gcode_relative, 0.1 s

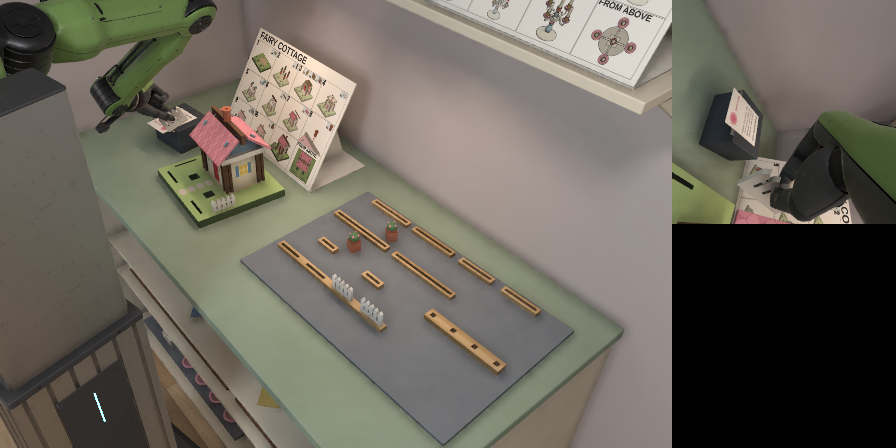R 269 -561 1011, -28 -63 -72, 85 -51 12, 0, tips 15 39 124, 16 55 125, 7 45 63, -10 43 55. Base. Camera -959 277 1859, 49 -59 -64, -77 -64 1

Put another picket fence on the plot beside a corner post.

G91 G1 X6.5 Y-8.4 Z-7.8 A1.5 B0.0 C1.7 S0.6
